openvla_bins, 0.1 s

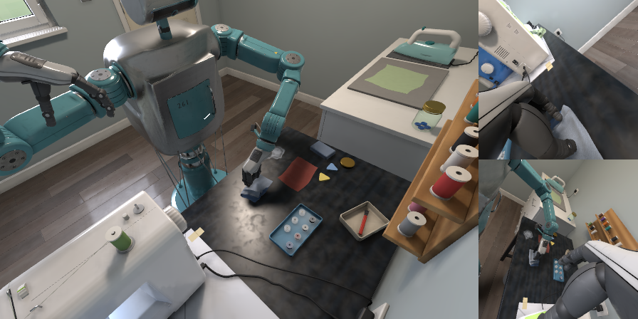R -334 -94 471, 8 70 71, 96 -25 14, 96, tips 15 -12 123, 21 106 124, 4 106 125. L 51 75 837, 8 70 71, 63 -59 50, 21, tips 15 -22 124, 15 -72 125, 7 -43 75. Camera 693, -9 -70 -71

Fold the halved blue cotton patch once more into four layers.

128 128 128 128 128 128 255 128 128 128 128 128 128 128 128 128 127 133 121 128 125 125 56 128 128 128 128 128 128 128 128 128
